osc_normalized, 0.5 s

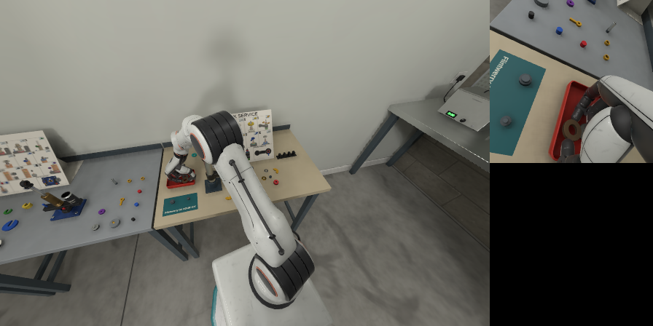R 647 219 769, -12 -27 -96, 40 87 -29, 21, tips 23 35 155, 25 92 155, 9 64 89, -15 61 80, -31 60 72. Base. Head -23 48. Camera 15 127 1520, 62 -26 -74, -39 -92 0

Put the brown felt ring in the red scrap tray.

[-0.002, 0.002, 0.005, 0.000, 0.000, 0.000, 0.60, -0.001, -0.007, 0.003, -0.005, 0.029, 0.002, 0.000, 0.000, 0.000, 0.000, 0.000, 0.000, 0.000, 0.000, 0.000, 0.000, 0.000, 0.000, 0.000, 0.000]
